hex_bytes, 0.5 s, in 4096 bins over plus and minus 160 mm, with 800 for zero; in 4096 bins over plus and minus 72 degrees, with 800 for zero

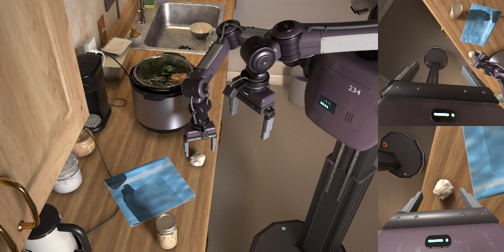R 41 1101 1063, 1 100 -7, -97 -1 -26, 94. L 158 698 779, 0 100 0, -60 0 80, 110. Camera 2079, 0 67 74, 100 0 0

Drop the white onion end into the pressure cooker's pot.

793815A278047FA7F224B8017FF800800800800000
